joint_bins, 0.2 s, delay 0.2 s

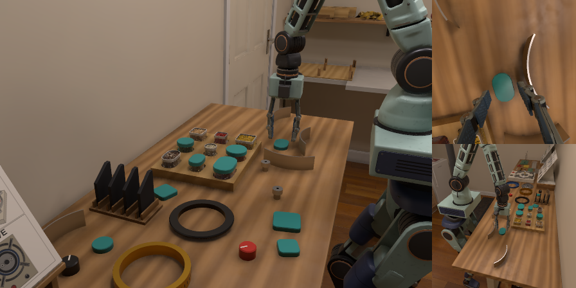R joints -6 22 -24 134 19 27 53, 356 -92 47, 0 0 -100, -100 -6 0, 60. Torso joints 406. Base. Camera 149 1008 496, 33 -85 -41, -93 -37 0

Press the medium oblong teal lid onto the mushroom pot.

130 131 131 128 131 125 126 99 128 128 128 128
